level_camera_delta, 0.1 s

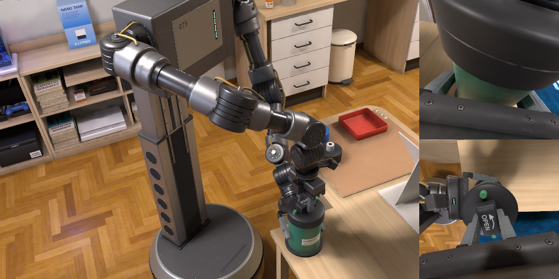R 196 1034 947, 1 100 -1, 53 -1 -85, 32. L 197 1160 943, 17 37 -91, -98 0 -19, 108. Base. Camera 1951, -6 62 78, 100 10 0

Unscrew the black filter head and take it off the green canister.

R505474488498514493488 L500500501500500500502 B500500500
